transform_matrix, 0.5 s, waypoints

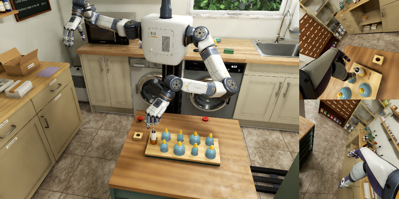R 378 -420 433, 0 0 -100, 100 0 0, 96, tips 15 -12 123, 21 106 124, 4 106 125, -13 107 122, -28 104 102. L 570 143 153, 3 -2 -100, -91 41 -3, 28, tips 15 -18 126, 15 -78 128, 6 -45 89, -10 -40 66, -22 -39 60. Base. Camera 1286 469 818, -75 -36 -55, -42 91 -2
right matrix: -0.001 1.000 0.000 0.378 1.000 0.001 0.000 -0.420 0.000 0.000 -1.000 0.433; gripper: 0.096; thumb: 0.015 -0.012 0.123; index: 0.021 0.106 0.124; middle: 0.004 0.106 0.125; ring: -0.013 0.107 0.122; little: -0.028 0.104 0.102
left matrix: -0.412 -0.911 0.026 0.570 -0.911 0.412 -0.022 0.143 0.010 -0.033 -0.999 0.153; gripper: 0.028; thumb: 0.015 -0.018 0.126; index: 0.015 -0.078 0.128; middle: 0.006 -0.045 0.089; ring: -0.010 -0.040 0.066; little: -0.022 -0.039 0.060
base: 0.000 0.000 0.000

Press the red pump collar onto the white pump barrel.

right matrix: 0.000 1.000 0.000 0.379 1.000 0.000 0.000 -0.420 0.000 0.000 -1.000 0.433
left matrix: -0.412 -0.911 0.026 0.570 -0.911 0.412 -0.022 0.143 0.009 -0.033 -0.999 0.152; gripper: 0.096; thumb: 0.015 0.012 0.123; index: 0.024 -0.106 0.124; middle: 0.006 -0.106 0.125; little: -0.021 -0.039 0.060
